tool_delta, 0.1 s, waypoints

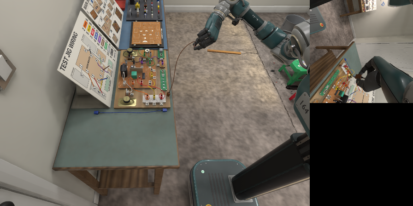R 192 526 679, -69 72 -2, 2 0 -100, 3, tips 15 34 124, 16 59 125, 6 45 63, -10 42 56, -22 42 51. Base. Camera 1550, 1 82 57, 100 -1 0

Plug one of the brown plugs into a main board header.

R503488505501504500497t502513496i502487496m500500500r500500500l500500500 B500499500
